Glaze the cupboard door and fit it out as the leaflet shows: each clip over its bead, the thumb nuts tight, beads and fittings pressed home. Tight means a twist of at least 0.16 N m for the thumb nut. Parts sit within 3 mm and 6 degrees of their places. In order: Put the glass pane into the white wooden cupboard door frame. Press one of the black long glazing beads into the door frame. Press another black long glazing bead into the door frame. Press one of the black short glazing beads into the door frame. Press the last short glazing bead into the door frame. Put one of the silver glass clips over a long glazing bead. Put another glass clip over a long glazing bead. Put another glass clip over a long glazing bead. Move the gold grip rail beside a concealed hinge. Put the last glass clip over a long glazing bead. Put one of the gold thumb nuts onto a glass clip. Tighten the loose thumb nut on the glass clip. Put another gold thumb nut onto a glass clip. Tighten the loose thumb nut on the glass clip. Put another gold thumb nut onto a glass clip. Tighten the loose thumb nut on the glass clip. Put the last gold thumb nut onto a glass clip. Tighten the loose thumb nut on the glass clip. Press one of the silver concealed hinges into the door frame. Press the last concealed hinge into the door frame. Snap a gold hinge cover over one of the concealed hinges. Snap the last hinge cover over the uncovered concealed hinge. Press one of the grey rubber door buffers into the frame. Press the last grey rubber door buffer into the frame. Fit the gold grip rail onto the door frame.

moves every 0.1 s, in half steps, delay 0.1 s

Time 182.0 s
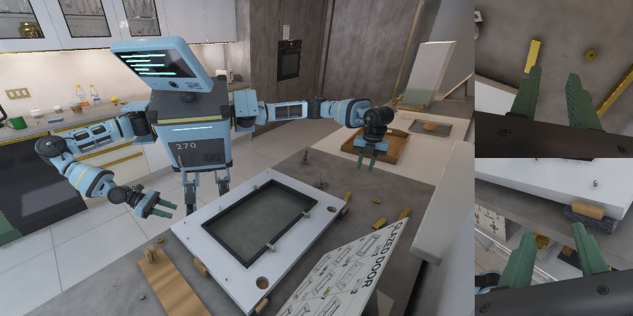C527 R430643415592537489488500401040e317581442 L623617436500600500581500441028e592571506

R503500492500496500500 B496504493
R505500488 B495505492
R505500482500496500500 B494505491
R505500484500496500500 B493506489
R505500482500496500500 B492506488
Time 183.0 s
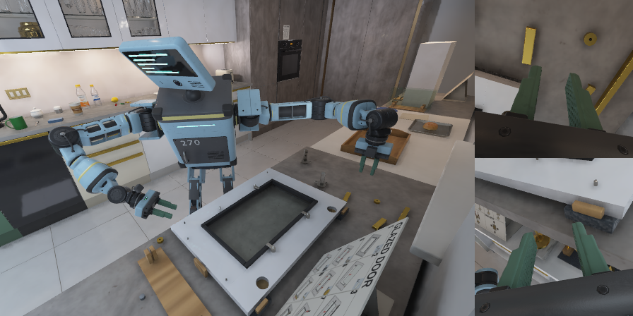C527 R430643415592537489488500401040e325576451 L622617430500600500575500434028e596571502

R508500471500492500500 B489510482
R508500471500494500500 B488510481
R510502469500494500500 B487511480
R510500469500492500500 B487511480
R510500469500492500500 B487511480
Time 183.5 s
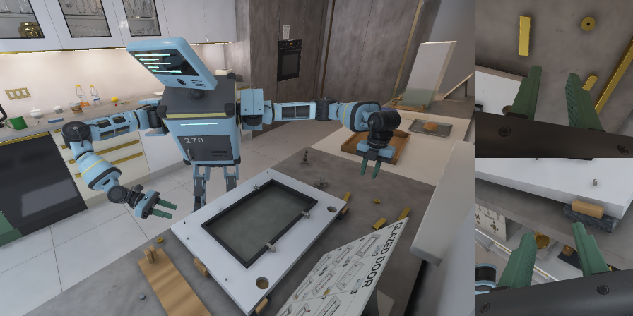C527 R430643415592537489488500401040e332573458 L620617424500600500571500429028e600571498

R510500467500492502500 B487511480
R510500467500492502500 B487511480
R510500467500492500500 B487511480
R510502469500492500500 B487511480
R508500469500492500500 B488510480
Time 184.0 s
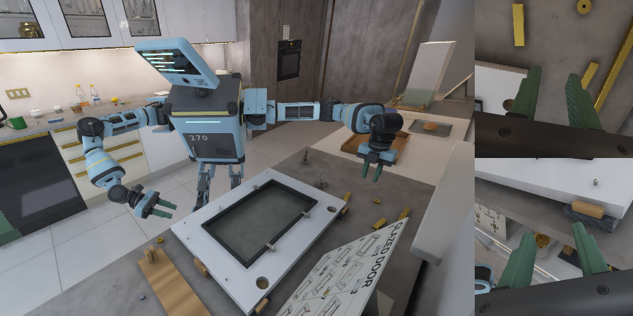C527 R430643415592537489489500401040e342572466 L618617418500600500565500424028e604571494

R508500469498492500500 B488510480
R508500471500494500500 B488510481
R508500471500494500500 B488510483
R508500473500494500500 B489509483
R508500473500494500500 B490509484
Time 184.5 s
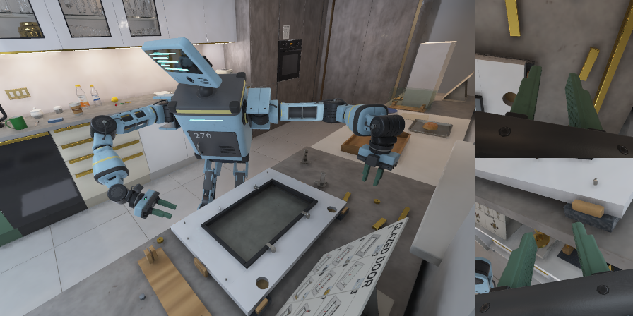C527 R429643415592537489489500401040e351573474 L616617413500600500560500420028e607571490

R506500475500494500500 B491508485
R506500477500494500500 B491508486
R507500479500496500500 B491507487
R505500484500496500500 B492506489
R505500486500496500500 B494505490
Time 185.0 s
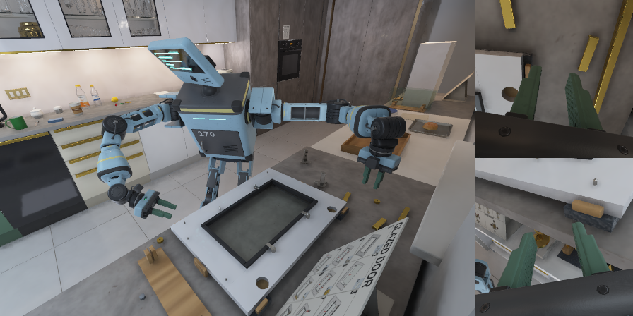C527 R429642415592537489488500401040e359575479 L614617409499600500555500417028e609571486

R503502486500496500500 B495505491
R503502488 B495504492
R503500490 B496503494
R502498494 B497502496
R500500496500498500500 B498502498
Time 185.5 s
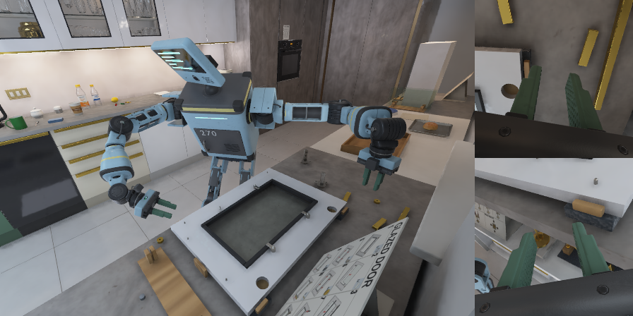C527 R429642415592537489488500401040e364577482 L613617407499600500553500415028e610571484

hold
hold
hold
hold
L511514487498496498503
